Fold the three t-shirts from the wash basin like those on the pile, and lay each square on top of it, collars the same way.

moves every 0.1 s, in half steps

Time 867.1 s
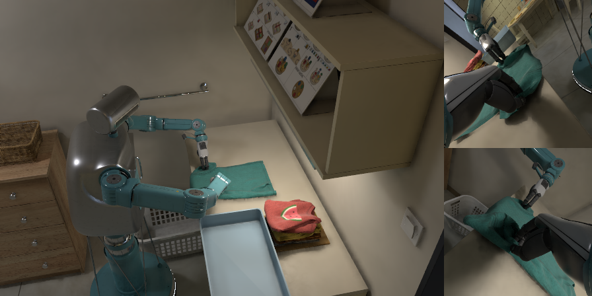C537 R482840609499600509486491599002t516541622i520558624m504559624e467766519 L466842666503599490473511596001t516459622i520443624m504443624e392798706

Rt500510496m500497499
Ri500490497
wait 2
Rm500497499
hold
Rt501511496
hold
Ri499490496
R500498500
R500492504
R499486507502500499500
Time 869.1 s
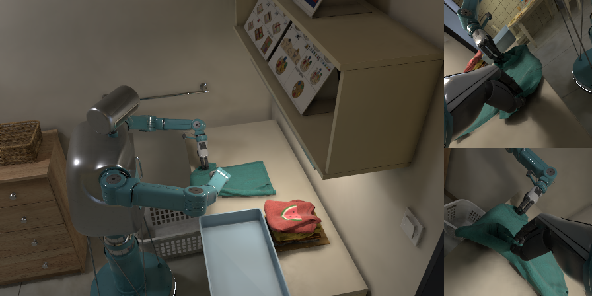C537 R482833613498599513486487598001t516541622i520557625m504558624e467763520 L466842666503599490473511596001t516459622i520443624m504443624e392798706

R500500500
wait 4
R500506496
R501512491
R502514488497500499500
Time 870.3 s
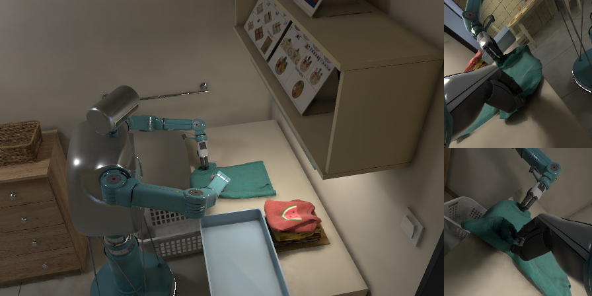C537 R482837609499599511487489598001t516541622i520557625m504558624e467765518 L466842665503599490473511596001t516459622i520443624m504443624e392798706

R501510491
R501510493498500501500e501496502
R501508493497500499500
R501504497497500499500t500504498i500495498m501500500
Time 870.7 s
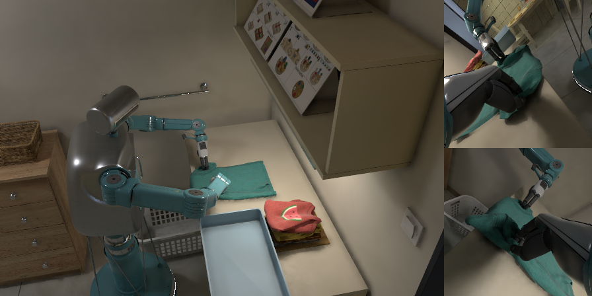C537 R483839608499600510486490599001t516541622i520557625m504558624e467764518 L466842665503599490473511596001t516459622i520443624m504443624e392798706

R499500503t500497501i501500500m500502501
R499494503t499485503i501510501m500510502
R499488503500502500500t499490503i500506501m500505502
R498484501500504500500t499487502i500510501m500508501
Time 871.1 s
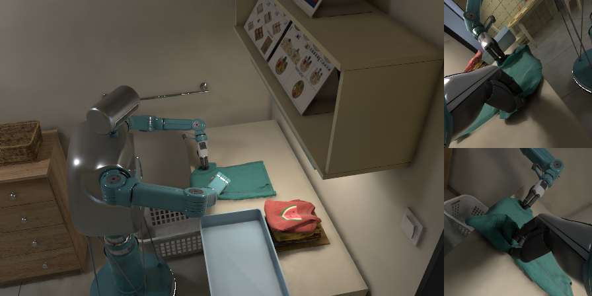C537 R482838608499600509487491599018t515531624i521564625m504565625e467763518 L466842665503599490473511596001t516459622i520443624m504443624e392798706

R498484501t500497500i500501500m500501500
R501482502500504500500t500494500i500506500m500506500
R503482503500504500500t500495500
R506482500501506502500m500504500
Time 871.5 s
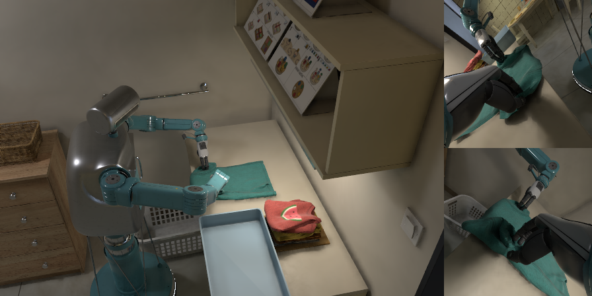C537 R483834608500600509490491599030t515525625i521569626m504570626e467760518 L466842665503599490473511596001t516459622i520443624m504443624e392798706

R509482496503508501500
R511480496502510499500
R511480496502510499500
R511480496503508501500
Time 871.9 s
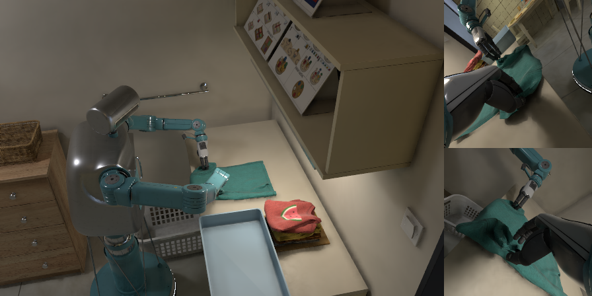C537 R485830607500599510496490599034t515522625i521571626m504571626e467756516 L466842666503599490473511596001t516459622i520443624m504443624e392798706

R511482496503508501500
R511482496502510499500
R511482496502510499500
R511482496502510499500
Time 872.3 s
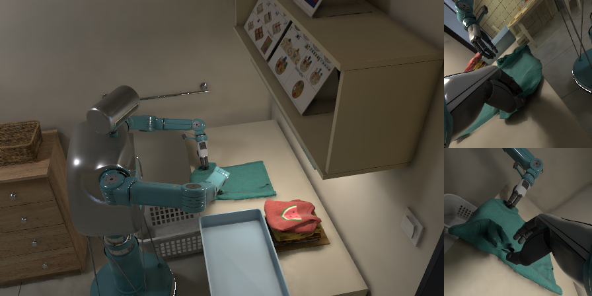C537 R487827607501599512502488599034t515522625i521571626m504571626e467753514 L466842665503599490473511596001t516459622i520443624m504443624e392798706

R510484494502510499500
R513482495502510499500
R513480495503508501500e498478494
R512480493503508501500
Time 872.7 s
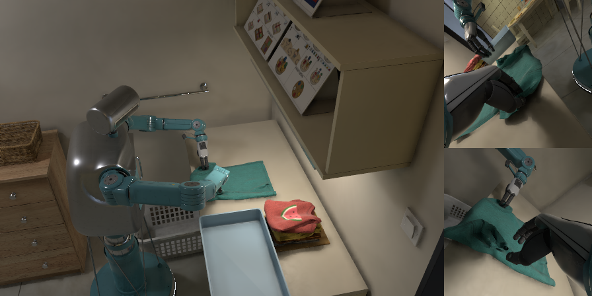C537 R489822605502599514510486599034t515522625i521571626m504571626e466749513 L466842665503599490473511596001t516459622i520443624m504443624e392798706

R511482496502508499500
R507488497500506500500
hold
hold
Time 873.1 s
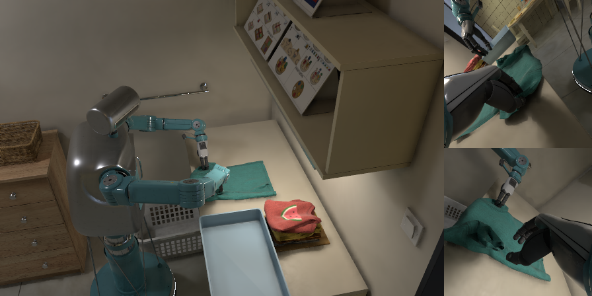C537 R491820605502599514514486598034t515522625i521571626m504571626e466746513 L466842666503599490473511596001t516459622i520443624m504443624e392798707

hold
R498508505498494501500t500501500
R493518509496486500500
R491524510496484500500
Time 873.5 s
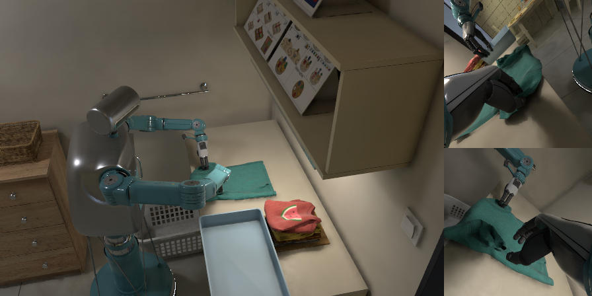C537 R490822606501599512508488599033t515523625i521571626m504571626e466749514 L466842666503599490473511596001t516459622i520443624m504443624e392798707

R490524508496484500500i500499500m500499500
R490524508496482500500
R492524507496482500500
R494522507494484500500
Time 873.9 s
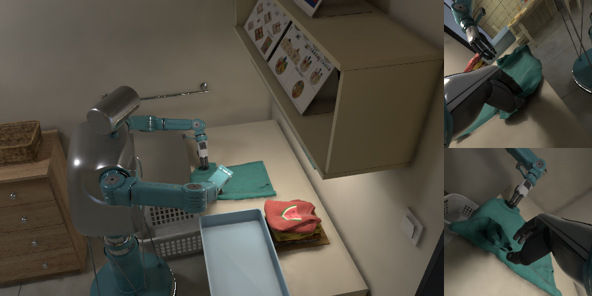C537 R488827607500600509496491599032t515523625i521570626m504570626e467756516 L466842665503599490473511596001t516459622i520443624m504443624e392798707

R494522507494484500500
R494522507
R495522504500494500500
R496522501500496500500
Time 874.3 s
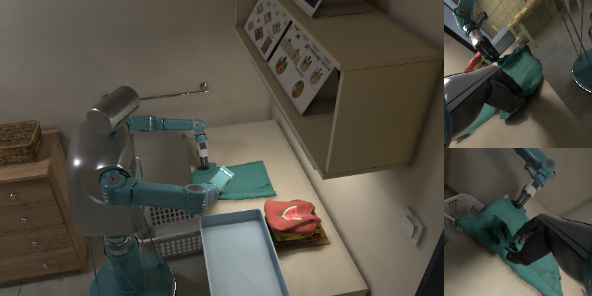C537 R487832608499600507489493599032t515523625i521570626m504570626e468760519 L466842665503599490473511596001t516459622i520443624m504443624e392798707

R498522501
R498522501497498499500
R498522501
R500520500498498501500
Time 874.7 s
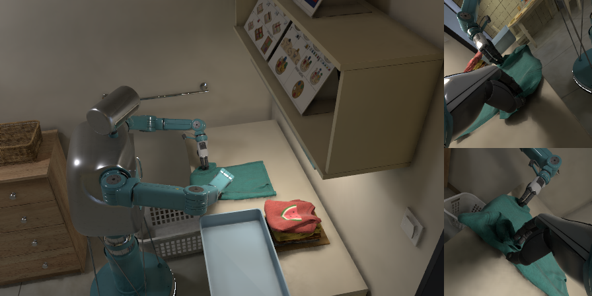C537 R487836608500600506487494599032t515523625i521570626m504570626e468763521 L466842666503599490473511596001t516459622i520443624m504443624e392798707

R500518500500498500500
R500512500
hold
hold
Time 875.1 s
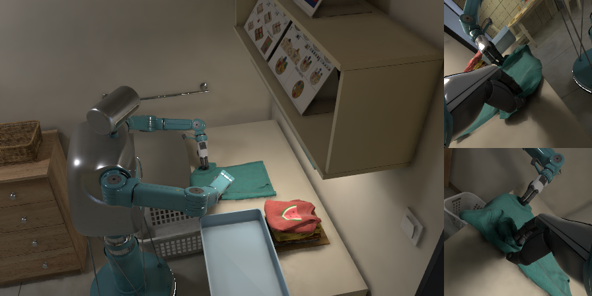C537 R487838608500600506486494599032t515523625i521570626m504570626e468765521 L466842665503599490473511596001t516459622i520443624m504443624e392798707

hold
Rt500503499i500498499m500499499
Rt501508498i500495499m500497499
Rt500504500i500497500m500497500
Rt500504499i500499500m500499500
Rt501509498i500495499m500497499
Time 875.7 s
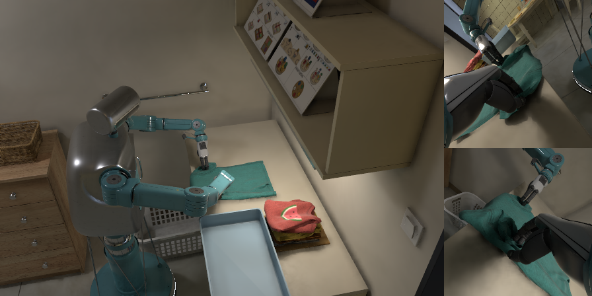C537 R487838608500600506486494599024t515528624i521566625m504567625e468765521 L466842665503599490473511596001t516459622i520443624m504443624e392798707

Rt502517495i500489497m500494498
hold
Rt501510497i500493498m500496499
Rt500505499i500496499m500497500
Rm500497500
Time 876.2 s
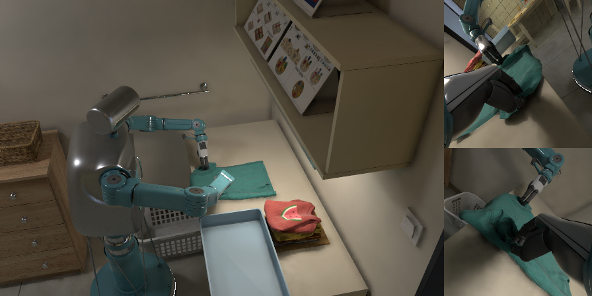C537 R487838608500600506486494599002t517543620i521557623m504562623e468765521 L466842665503599490473511596001t516459622i520443624m504443624e392798707

Rt500505499i499495499m500497500
Rt500506498i499494498m500497499
Rt500507498m500497499
Ri500493498
Rm500498500
Rt501507497i500492498m500498500
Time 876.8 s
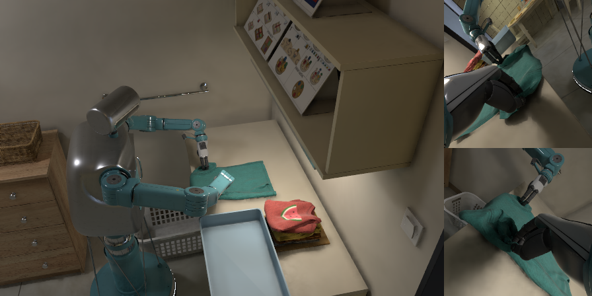C537 R487838608500600506486494599000t516544621i521557624m504557623e468765521 L466842665503599490473511596001t516459622i520443624m504443624e392798707

Rm500498500
Rt501508497i499492497
Rm500498499
Ri500492497
hold
Rm500498500
Rt501509497
Ri499491497
Rm500498499
R498500501
R498494505503500501500t501509496m501497499
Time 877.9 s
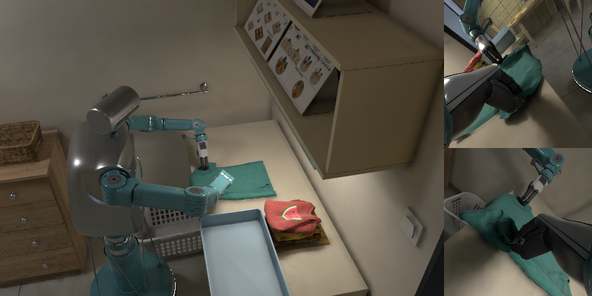C537 R487838608500600506486494599000t516544622i521557624m504555623e468765521 L466842665503599490473511596001t516459622i520443624m504443624e392798707

R495488509i499490496
R496486510504500500500e499492503
R496484510506500500500
R496484510507500501500
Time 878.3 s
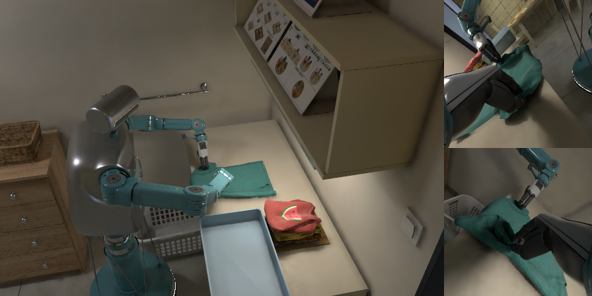C537 R486835611499600510486490599000t516544621i521556624m505555623e467763521 L466842666503599490473511596001t516459622i520443624m504443624e392798706

R495486509505500502500
R497486510505500502500
R496486512507500501500
R493490514507500501500
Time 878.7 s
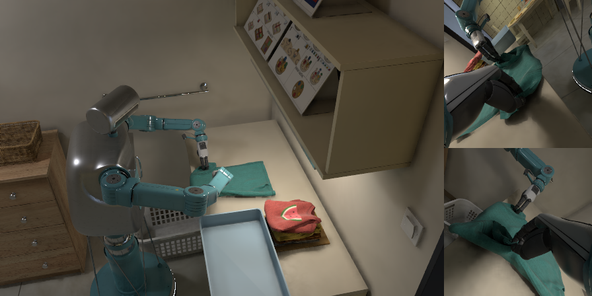C537 R485832613498599514487486598000t516544621i521556624m505555623e467764520 L466842666503599490473511596001t516459622i520443624m504443624e392798706

R493492516509500501500
R494494517509500501500
R494496517509500501500
R493496520509500501500
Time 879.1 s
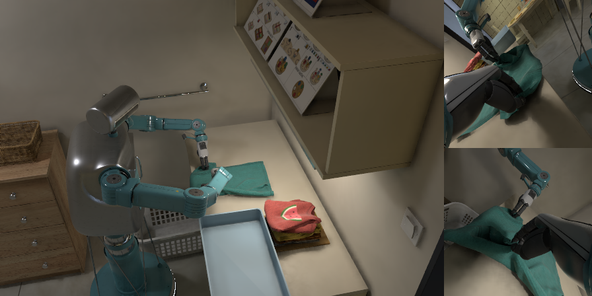C537 R483831617497598520487480597000t516544621i521556624m505555623e467766521 L466842666503599490473511596001t516459622i520444624m504443624e392798706

R492496518510500503500
R496496512507500501500
hold
hold
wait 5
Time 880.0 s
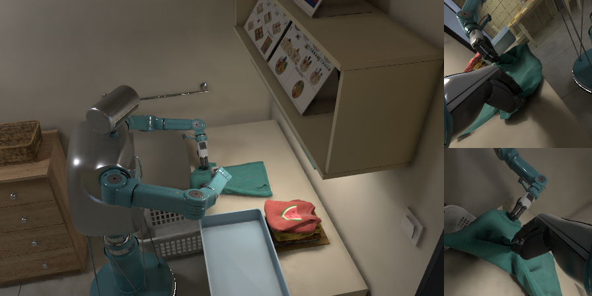C537 R482830619497597524487476596000t516544621i521556624m505554623e467768521 L466842666503599490473511596001t516459622i520444624m504443624e392798706

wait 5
R502504495497500499500
R504506490496500500500
R507508486496500500500
R509508485496500500500e502494499
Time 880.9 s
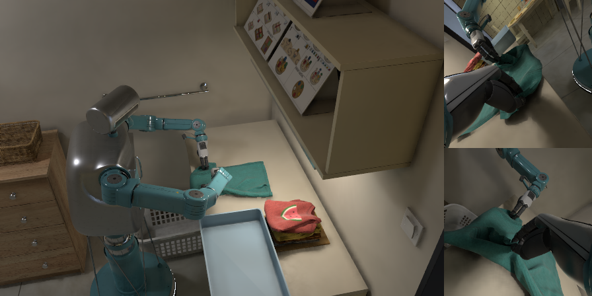C537 R483831618497598522487478597000t516544621i521556624m505554623e467768520 L466842666503599490473511596001t516459622i520443624m504443624e392798706

R507508486496500500500
R508508488496500500500
R508508488496500500500
R507508486495500498500
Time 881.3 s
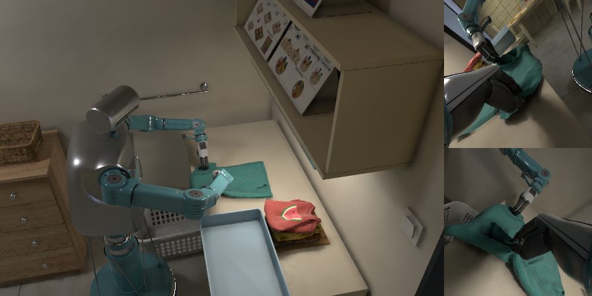C537 R485833614497598519487481597000t516544621i521556624m505554623e467767520 L466842666503599490473511596001t516459622i520443624m504443624e392798706

R507508486495500498500
R507510486494500500500
R506512489494500500500
R504512490493500499500
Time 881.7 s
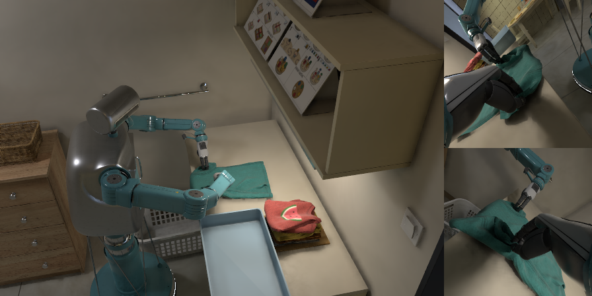C537 R486835611498599514487485598000t516544621i521556624m505554623e467767520 L466842666503599490473511596001t516459622i520444624m504443624e392798706

R506510487493500499500
R507510486
R507512486496500500500
R506510489493500499500
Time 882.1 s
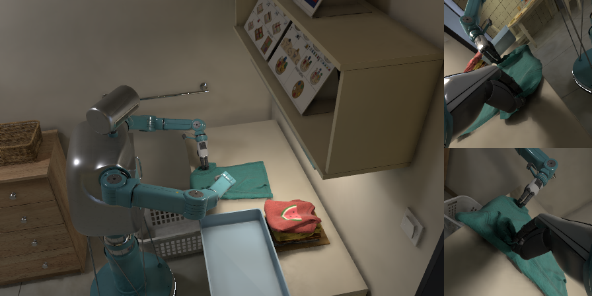C537 R487837609498599511487489598000t516544621i521556624m505554623e467767519 L466842666503599490473511596001t516459622i520443624m504443624e392798706

R504506490
R504506490
R504506490498500501500
R505504491
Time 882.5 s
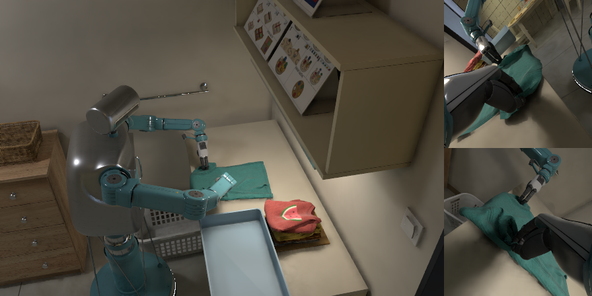C537 R489839606499600508486492599000t516544621i521556624m505554623e467767519 L466842665503599490473511596001t516459622i520444624m504443624e392798706

R505500496497500499500
hold
hold
hold
R499500503t501508497i499492497m500499499
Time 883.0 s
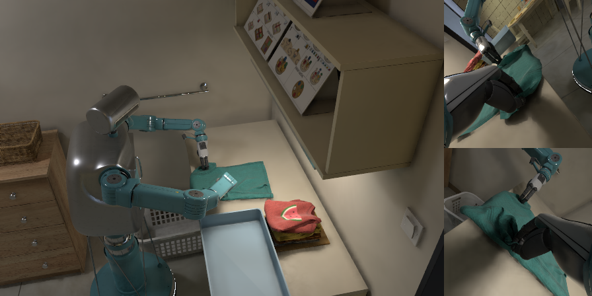C537 R489839606499600507486493599000t516544621i521556624m505554623e467767519 L466842666503599490473511596001t516459622i520443624m504443624e392798706

R497500503t500501500i500496499m499502501
R496498501507500501500t500488503i500507501m499510502
R496496500513500501500t500489503i500505501m500506502
R497494497516500502500t500483502i500511501m500510501
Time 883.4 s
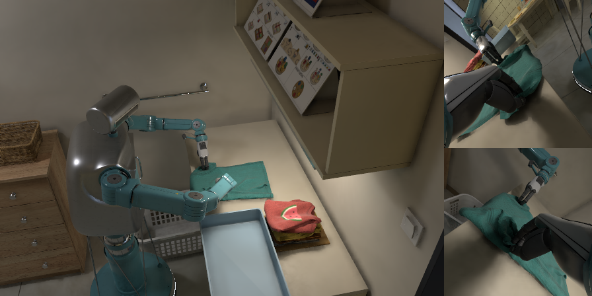C537 R489838606499599511486489598009t516537624i521560625m504561625e466768517 L466842666503599490473511596001t516459622i520443624m504443624e392798706

R495492498516500502500t500494501i500502500m500501500e493516477
R495492498516500502500t500493500i500506500m500506500
R495492498516500502500t500499500i500501500m500501500
R495492498516498502500t500493500i500507500m500507500
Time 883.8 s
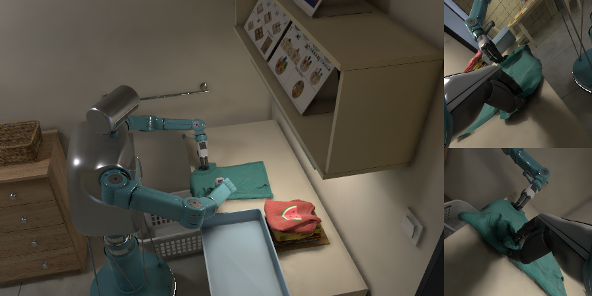C537 R487836606497597523487477596023t515528624i521566625m504566625e464772512 L466842666503599490473511596001t516459622i520443624m504443624e392798706

R495494498516498502500t500498500i500502500m500502500
R493494499516500502500t500493500i500506500m500507500
R493494499517502504500t500498500i500501500m500501500
R493492499516500502500t500494500i500506500m500506500
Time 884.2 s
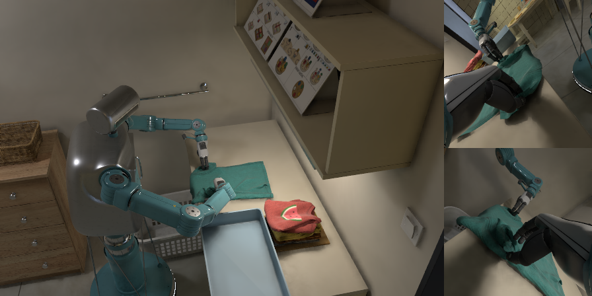C537 R486835606495594534487466593034t515523624i521571625m504572625e462777508 L466842666503599490473511596001t516459622i520443624m504443624e392798706

R494494496514500503500
R497496497510500503500
Rm500501500
hold
